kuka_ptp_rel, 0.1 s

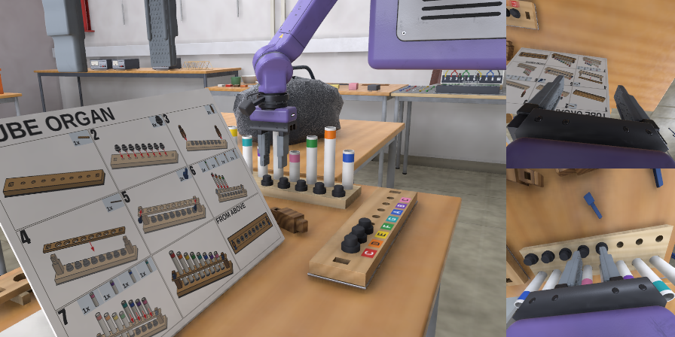R joints 113 28 28 103 95 45 -50, 467 -210 83, 0 0 -100, 100 7 0, 34. L joints 153 106 45 144 -27 -145 103, 301 329 327, 0 0 -100, 0 100 0, 94. Torso joints 817. Base. Camera -26 603 330, 54 -80 -27, -83 -55 -2

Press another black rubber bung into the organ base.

R: PTP_REL {A1 -0.98, A2 -0.20, A3 0.12, A4 -0.90, A5 -0.03, A6 -0.33, A7 -0.14}
L: PTP_REL {A1 -0.03, A2 0.03, A3 0.05, A4 0.03, A5 0.04, A6 -0.04, A7 0.04}
